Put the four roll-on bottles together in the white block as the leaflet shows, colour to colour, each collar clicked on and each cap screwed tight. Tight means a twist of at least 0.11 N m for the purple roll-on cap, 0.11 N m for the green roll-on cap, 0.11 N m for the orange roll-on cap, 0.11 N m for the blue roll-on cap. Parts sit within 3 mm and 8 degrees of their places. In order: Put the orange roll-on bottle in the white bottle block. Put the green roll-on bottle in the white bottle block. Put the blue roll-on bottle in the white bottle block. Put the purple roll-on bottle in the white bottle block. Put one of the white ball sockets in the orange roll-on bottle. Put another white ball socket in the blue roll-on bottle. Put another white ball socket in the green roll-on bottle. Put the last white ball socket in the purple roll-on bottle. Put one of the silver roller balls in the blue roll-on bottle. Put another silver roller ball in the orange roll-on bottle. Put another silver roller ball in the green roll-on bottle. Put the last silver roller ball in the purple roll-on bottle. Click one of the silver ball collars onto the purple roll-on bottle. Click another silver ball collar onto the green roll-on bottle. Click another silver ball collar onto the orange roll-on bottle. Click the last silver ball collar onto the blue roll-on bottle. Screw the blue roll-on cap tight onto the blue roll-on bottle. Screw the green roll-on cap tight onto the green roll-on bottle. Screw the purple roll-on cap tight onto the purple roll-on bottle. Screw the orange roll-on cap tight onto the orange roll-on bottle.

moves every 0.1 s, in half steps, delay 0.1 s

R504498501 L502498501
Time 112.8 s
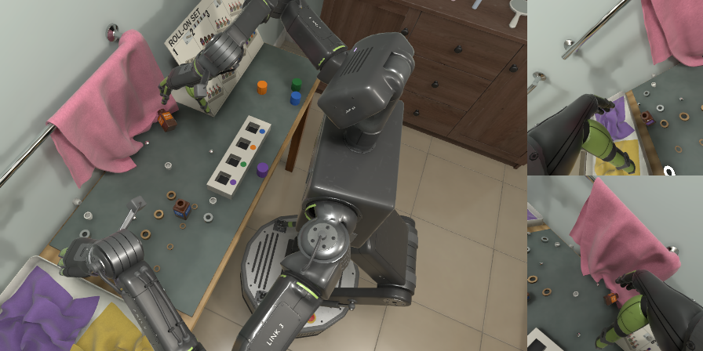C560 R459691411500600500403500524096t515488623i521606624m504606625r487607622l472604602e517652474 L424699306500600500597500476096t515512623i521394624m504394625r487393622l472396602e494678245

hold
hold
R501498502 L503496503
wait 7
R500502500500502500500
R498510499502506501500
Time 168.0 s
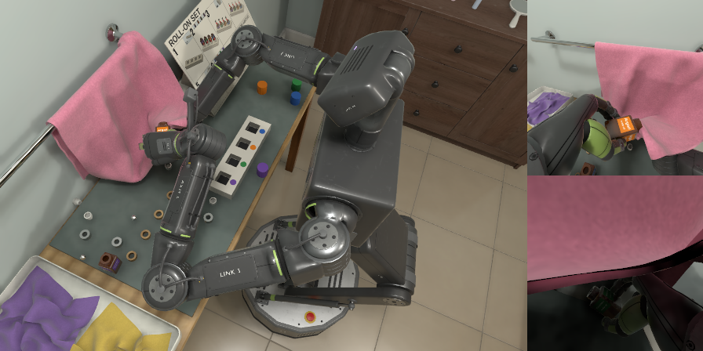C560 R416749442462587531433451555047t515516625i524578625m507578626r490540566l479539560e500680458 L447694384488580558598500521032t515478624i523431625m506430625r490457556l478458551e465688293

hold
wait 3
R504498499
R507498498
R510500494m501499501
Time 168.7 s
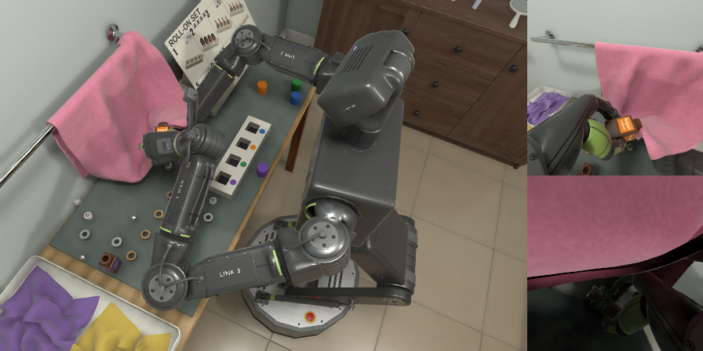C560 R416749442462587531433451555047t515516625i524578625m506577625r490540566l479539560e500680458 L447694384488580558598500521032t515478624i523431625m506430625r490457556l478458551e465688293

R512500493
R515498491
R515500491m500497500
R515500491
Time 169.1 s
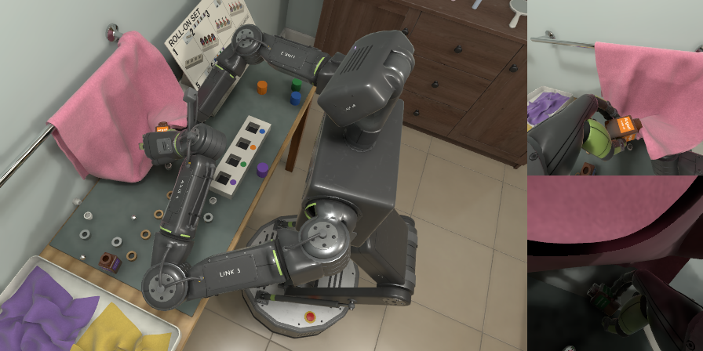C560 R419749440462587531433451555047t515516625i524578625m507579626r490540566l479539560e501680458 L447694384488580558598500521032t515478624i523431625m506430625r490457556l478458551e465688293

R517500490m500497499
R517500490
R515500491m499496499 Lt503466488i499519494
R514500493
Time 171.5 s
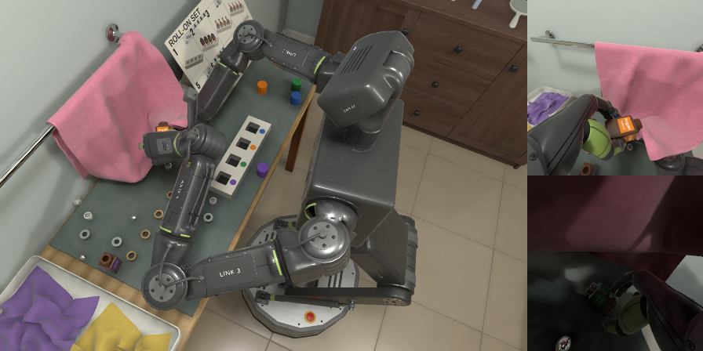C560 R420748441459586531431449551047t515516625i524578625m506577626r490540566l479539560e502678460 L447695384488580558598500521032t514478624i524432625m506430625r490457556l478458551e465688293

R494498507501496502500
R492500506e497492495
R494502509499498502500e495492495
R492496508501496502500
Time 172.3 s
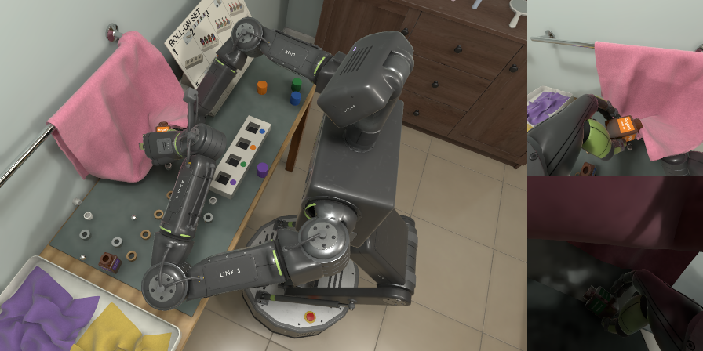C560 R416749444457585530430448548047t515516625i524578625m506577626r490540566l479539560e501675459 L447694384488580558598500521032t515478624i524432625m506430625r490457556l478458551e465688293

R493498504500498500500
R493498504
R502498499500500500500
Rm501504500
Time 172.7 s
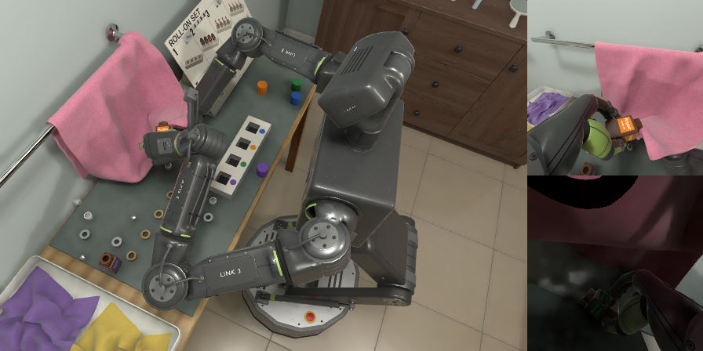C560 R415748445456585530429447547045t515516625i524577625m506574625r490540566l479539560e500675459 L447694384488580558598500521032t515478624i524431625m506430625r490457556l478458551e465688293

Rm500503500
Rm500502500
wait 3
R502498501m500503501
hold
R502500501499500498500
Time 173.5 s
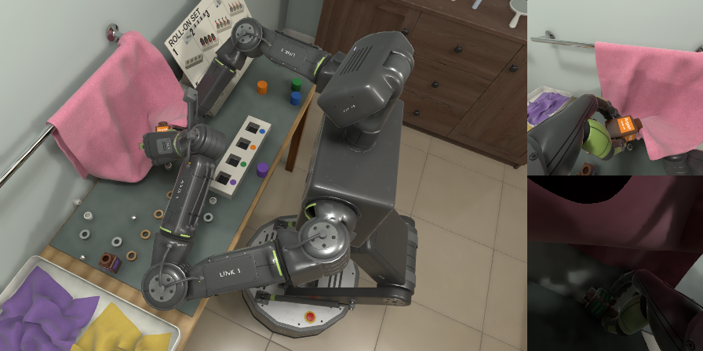C560 R415749444457585529429448548046t515516625i524577625m506577625r490540566l479539560e500675459 L447694384488580558598500521032t515478624i524431625m506430625r490457556l478458551e465688293

R500502500
R500504500497502497500
R501508498495502495500
R501506498m501503500
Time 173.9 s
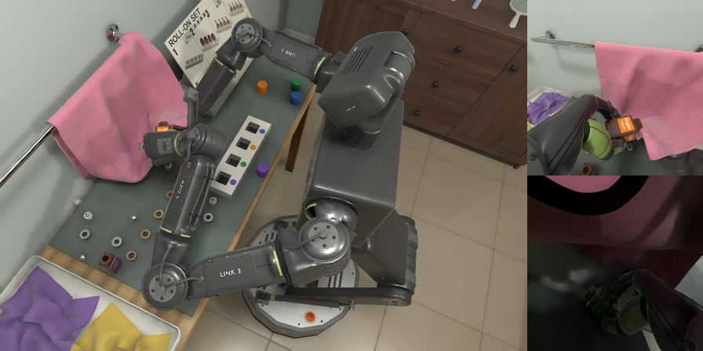C560 R415750444459586529429450549046t515516625i524577625m506577626r490540566l479539560e500675459 L447694384488580558598500521032t515478624i524431625m506430625r490457556l478458551e465688293

R501506498497500495500
R500498500500500500500
R500496500500498500500i500499500
hold
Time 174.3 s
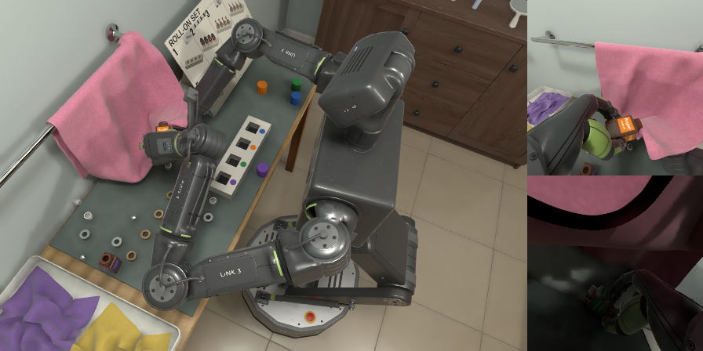C560 R415750444460587528429451550047t515516625i524578625m507577625r490540566l479539560e500675459 L447694384488580558598500521032t515478624i524431625m506430625r490457556l478458551e465688293

Ri500499500
Li497520493
hold
hold
R499498498499500498500t500506499i500500501m500497500
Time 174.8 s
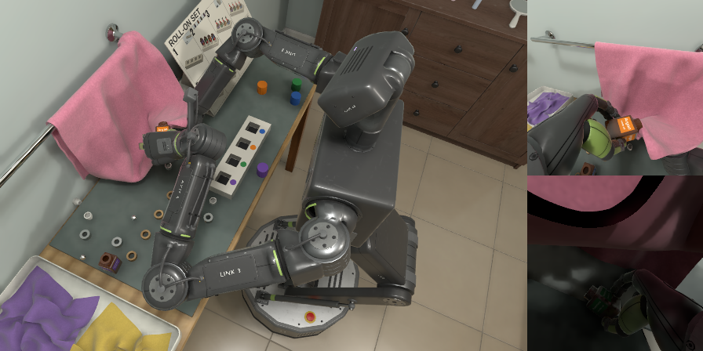C560 R415750445460587528428451550046t515516625i524577625m507577625r490540566l479539560e500675459 L447694384488580558598500521032t515478624i523431625m506430625r490457556l478458551e465688293

Rt500506500i500501500m500496500
Rm500495500
Rt500504500m500502500
Rt500502500i500497500m500499500l500500499
Rt500506499i500495500m500497499r500500498l500500498
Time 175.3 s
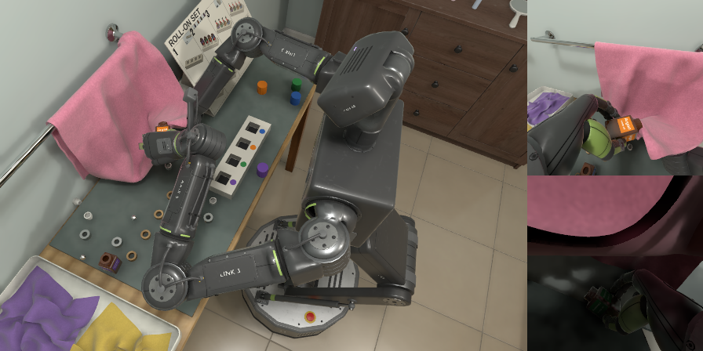C560 R415750444461588527428452550040t515521625i524578625m506575625r490540566l479539560e500675459 L447694384488580558598500521032t515478624i523431625m506430625r490457556l478458551e465688293

Rm500495499r500500497l500500497
Rt500506499i500496500m500494499r500500497
Rr500500497l500500498
Rr500501498l500501498
hold
Rr500501499
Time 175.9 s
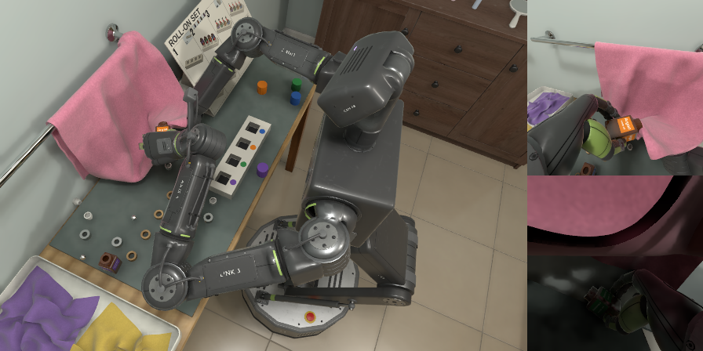C560 R415750444461588527428452550038t515522624i524575626m506574625r490541561l478540556e500675459 L447694384488580558598500521032t515478624i523431625m506430625r490457556l478458551e465688293

R506502500
R511502499
R516502496
R520502495
R524502496i499496499
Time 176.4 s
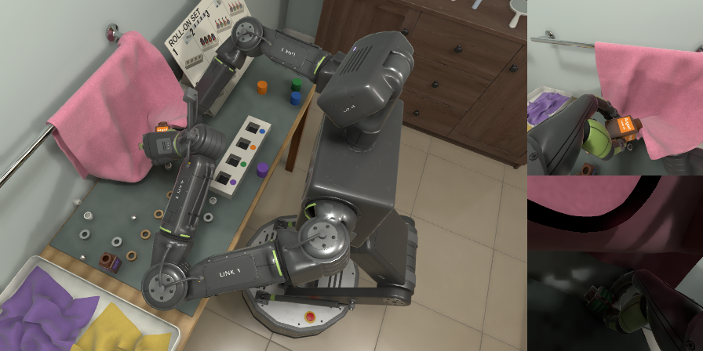C560 R416750444460588527428452550037t515523624i524576626m506574625r490541561l478540555e501675459 L447694384488580558598500521032t515478624i523431625m506430625r490457556l478458551e465688293

R528502497
R528502497
R528502497t500506499m500493499
R528504497t500505499i500497500m500494499
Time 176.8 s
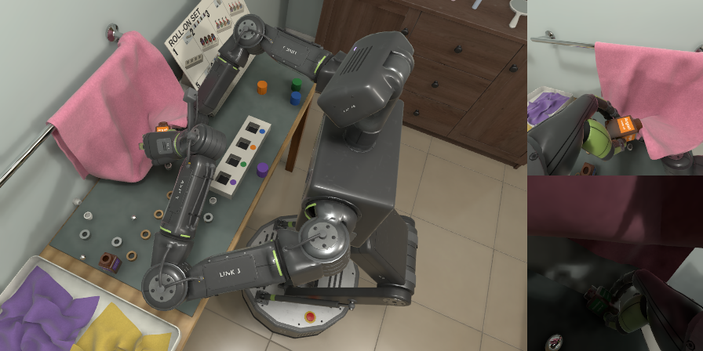C560 R421749443460588527428452550034t515525624i523574625m506574625r490541561l478540555e502674461 L447694384488580558598500521032t515478624i523431625m506430625r490457556l478458551e465688293

R526504496t500505499r500500499l501500499
R526502496t500506498i500496499m499492498r500501498l501500498
R524502496t501506498i500495499
R517502496t501507498m499491498r500501498l500501498
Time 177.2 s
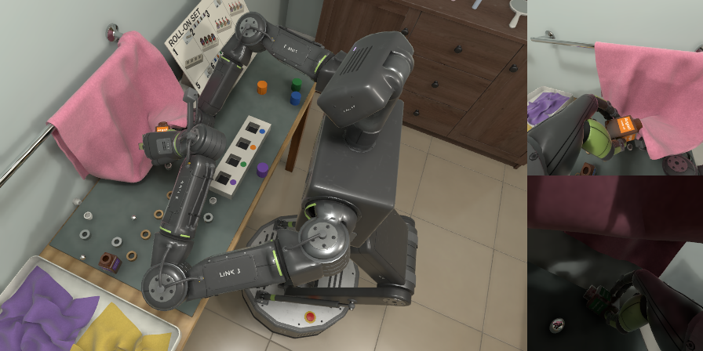C560 R425749442460588527428452550031t515528623i524574625m507575626r490541560l479540555e503673463 L447694384488580558598500521032t515478624i523431625m506430625r490457556l478458551e465688293

R513502499t501508498i499494499r500501498
Rt501509498m499490497l500501498
Rr499501498
hold
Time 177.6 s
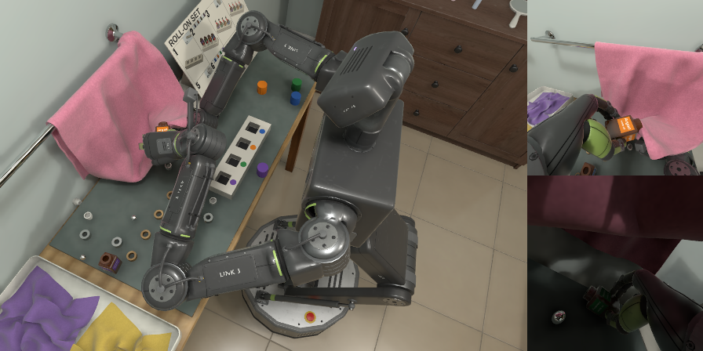C560 R427749442460588527428452550030t515528623i523573625m506574626r490543558l479542552e504673464 L447694384488580558598500521032t515478624i523431625m506430625r490457556l478458551e465688293

Rl500500499
Rr500500499
hold
Rt501508498m500491497
R504502501t501501500i500498500m500496499r500499502l500499501
R502500501t500490501i500504500m500503499r500499504l501499503
Rt500485501i500507500m500506500r500498509l501498508
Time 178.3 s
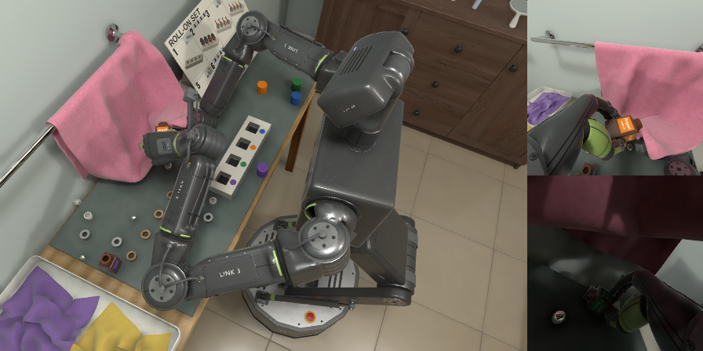C560 R427749442460588527428452550031t515528623i523573625m506575626r490542557l478541551e504673464 L447694384488580558598500521032t515478624i523431625m506430625r490457556l478458551e465688293

Rt500484501i500508500m500507500
R502500501498500499500t500491500i501507500m500506500
R500498500499502498500t500497500i500502500m500502500r500500502
R499496498497504495500l500500501
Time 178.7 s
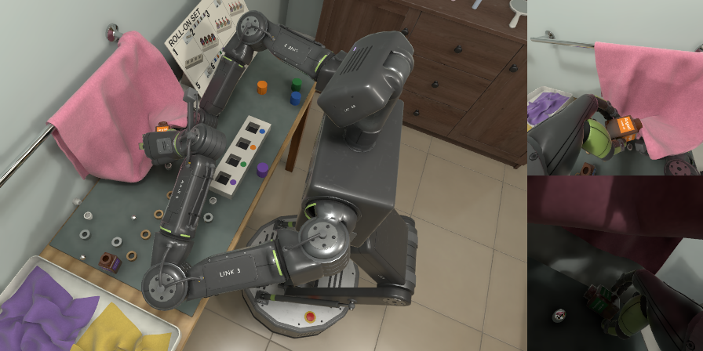C560 R428750442461588527428453550054t515512624i524582625m506582625r490541565l479539559e504673464 L447694384488580558598500521032t515478624i523431625m506430625r490457556l478458551e465688293

R497496497495504495500m500499500
R499496498495504495500
R498498499495506495500
R496498499496506493500
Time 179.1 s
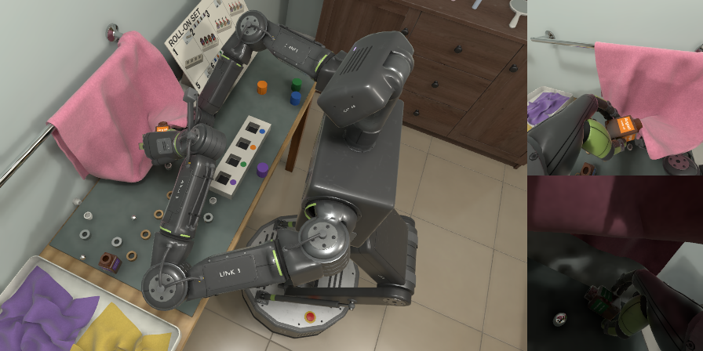C560 R427750442466591525427458554054t515513624i523581625m506581625r490541566l479539560e503673463 L447694384488580558598500521032t515478624i523431625m506430625r490457556l478458551e465688293

R495500497494506492500
R495502497493504494500
R495506497495504495500
R496506499495506495500
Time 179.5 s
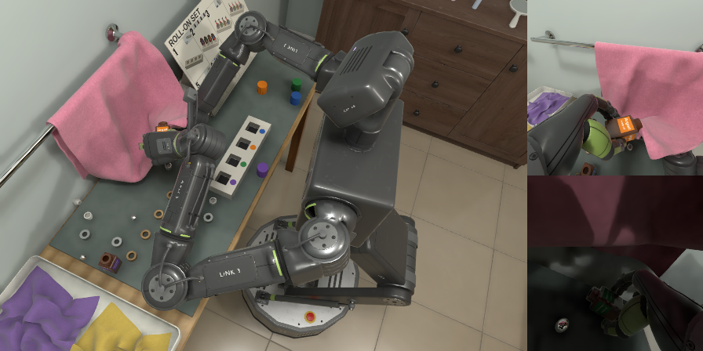C560 R426751441472593522428464559054t515513624i523581625m506581625r490541566l479539560e503672462 L447694384488580558598500521032t515478624i523431625m506430625r490457556l478458551e465688293

R496502499497504495500
R498500499499502496500
R500500500499502498500
hold
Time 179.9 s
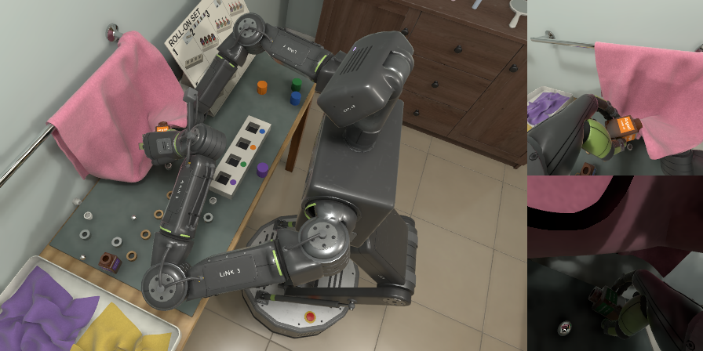C560 R425752441476595521428468562054t515513624i523581625m506581625r490541566l479539560e502673461 L447694384488580558598500521032t515478624i523431625m506430625r490457556l478458551e465688293

hold
Rt500502500i500498500m500498500
Rt500505500i500495500m500495500
hold
Rt500504500i500495500m500495500
Rt500504500i500496500m500495500
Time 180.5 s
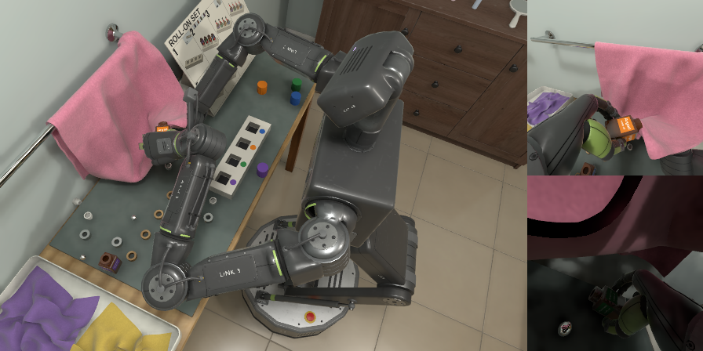C560 R425752441476595521428468562046t515516624i523577625m506577625r490541566l479539560e502673461 L447694384488580558598500521032t515478624i523431625m506430625r490457556l478458551e465688293

Ri500496500m500499500
Rt500504500i500496500m500501500
Rt500504500i500496500
Rt500501500i500501500
Rt500504499i500498499m500496499
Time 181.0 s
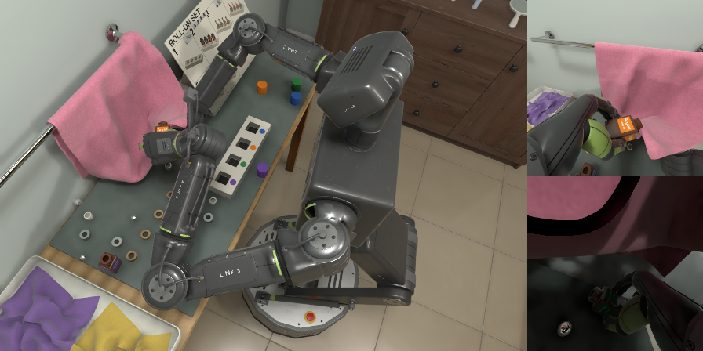C560 R425752441476595521428468562039t515520624i524573625m506576625r490541566l479539560e502673461 L447694384488580558598500521032t515478624i523431625m506430625r490457556l478458551e465688293

Rt501511498i500495499m500493499r500500497l500500497
Rt501516497i499491499m500491498
Rr500500497l501500497
Rt501516496i499491498m499492498r500500497l501501498
R504496499t502517496i499490498l501501498
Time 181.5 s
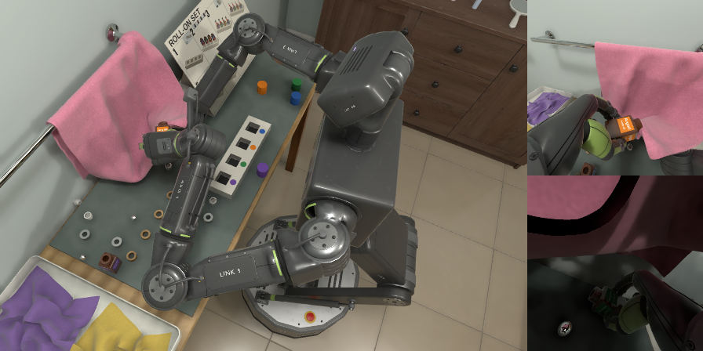C560 R425752441476595521428468562035t515522624i523572625m507573625r490541563l479539557e502673461 L447694384488580558598500521032t515478624i523431625m506430625r490457556l478458551e465688293

R510494503r500500497l500500498
R521490506m500492498r500500497l500500498
R530484510
R540482506r500501497l500501498
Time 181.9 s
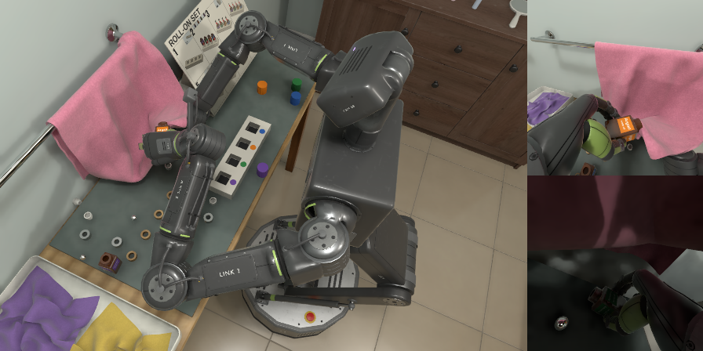C560 R428751442476595521428468562035t515522624i523571625m506572625r490541559l479540554e503672462 L447694384488580558598500521032t515478624i523431625m506430625r490457556l478458551e465688293

R547484502
R551490493
R552498484t501517496r500501499l500501499
R549500480
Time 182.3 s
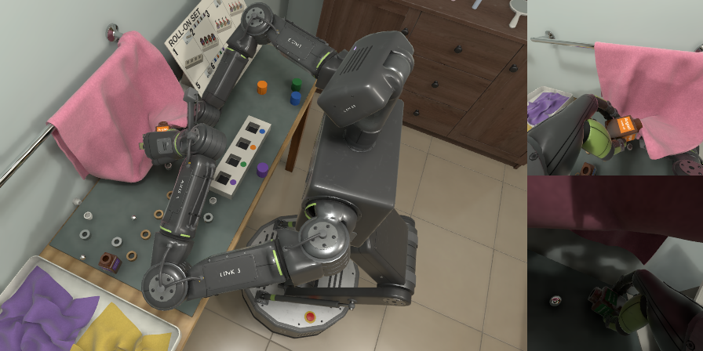C560 R438749442476595521428468562035t515522624i523571625m506572625r490541557l479541552e507670467 L447694384488580558598500521032t515478624i523431625m506430625r490457556l478458551e465688293

R549500480
R551500480m500493498r500501499l500500499
R553500481
R551498480
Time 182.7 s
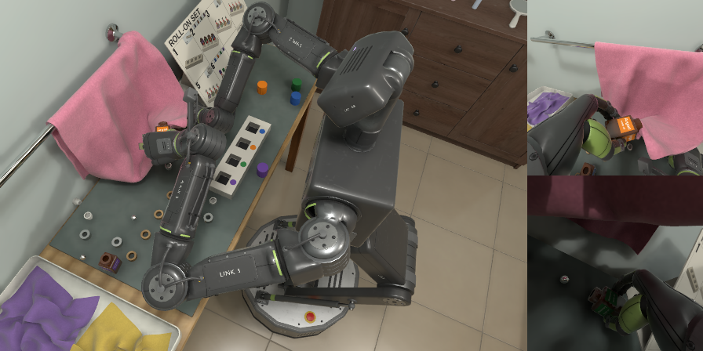C560 R448749437476595521428468562035t515522624i523571625m506572625r490542556l478542551e508670469 L447694384488580558598500521032t515478624i523431625m506430625r490457556l478458551e465688293

R551496480
R546502481
R539510483
R528512487
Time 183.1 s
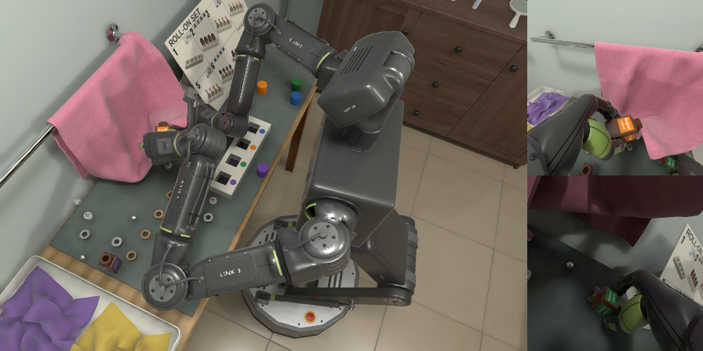C560 R459750434476595521428468562035t515522624i523571625m506572625r490543556l478542551e508671469 L447694384488580558598500521032t515478624i523431625m506430625r490457556l478458551e465688293

R519508492
hold
hold
R501498498
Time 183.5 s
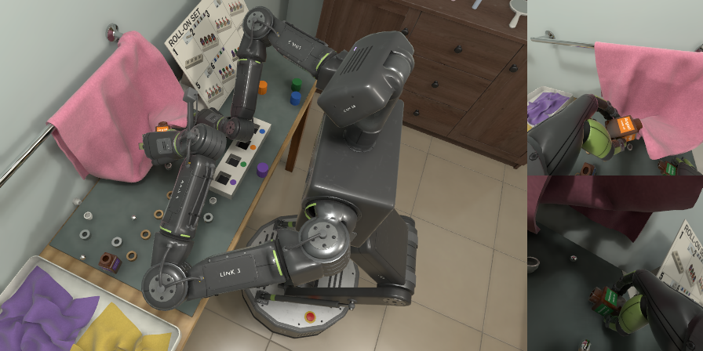C560 R462752432476595521428468562035t515522624i523571625m507572625r490543556l478542551e508673469 L447694384488580558598500521032t515478624i523431625m506430625r490457556l478458551e465688293

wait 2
Rt501516497i499492499
Rt500507499i500497500m500497500
Rt500499500i500501500m500501500
Rt500498500i500503500m500503500
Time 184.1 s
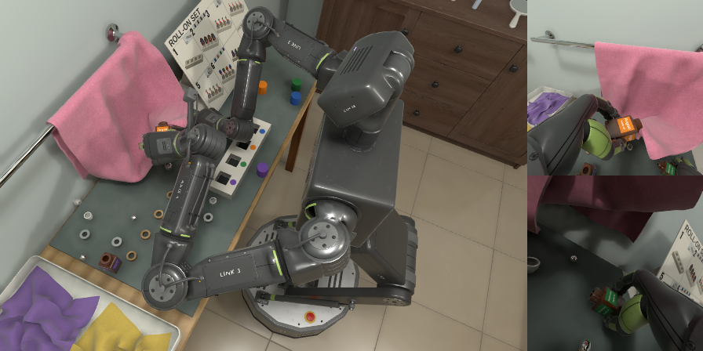C560 R461752432476595521428468562035t515521624i523572626m507572625r490543556l478542551e508674469 L447694384488580558598500521032t515478624i523431625m506430625r490457556l478458551e465688293

Rt500496500i500504500m500504500
Rt500490500i500511500m500510500r500498502l500499501
Ri500509500r500498506l501498506
Rt500494500m500506500r500500505l500499504
